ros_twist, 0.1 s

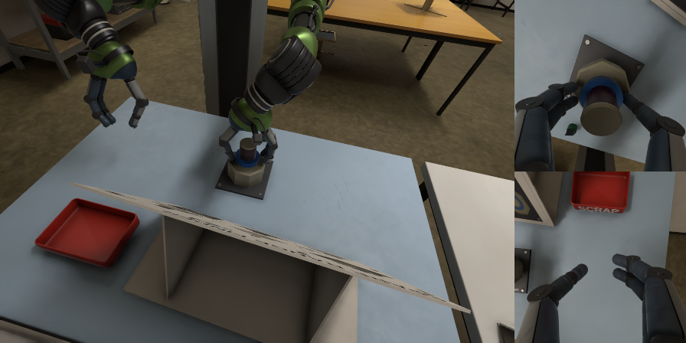R 453 -311 962, 37 -9 -92, -23 -97 0, 35, tips 0 -27 145, 12 25 147, -12 25 147. L 522 -33 893, 0 1 -100, -9 -100 -1, 64, tips 0 41 145, 12 -40 147, -12 -40 147. Base. Camera 937 -124 1316, -64 18 -75, 18 98 9

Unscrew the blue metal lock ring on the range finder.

right_twist: {linear: {x: 0.000, y: 0.000, z: 0.000}, angular: {x: 0.00, y: 0.00, z: 0.00}}
right_gripper: {position: 0.035}
right_thumb: {thumb_x: 0.000, thumb_y: 0.000, thumb_z: 0.000}
right_index: {index_x: 0.000, index_y: 0.000, index_z: 0.000}
right_middle: {middle_x: 0.000, middle_y: 0.000, middle_z: 0.000}
left_twist: {linear: {x: -0.003, y: -0.002, z: 0.001}, angular: {x: 0.05, y: -0.03, z: -2.11}}
left_gripper: {position: 0.065}
left_thumb: {thumb_x: 0.000, thumb_y: 0.000, thumb_z: 0.000}
left_index: {index_x: 0.000, index_y: 0.000, index_z: 0.000}
left_middle: {middle_x: 0.000, middle_y: 0.000, middle_z: 0.000}
cmd_vel: {linear: {x: 0.000, y: 0.000}, angular: {z: 0.00}}
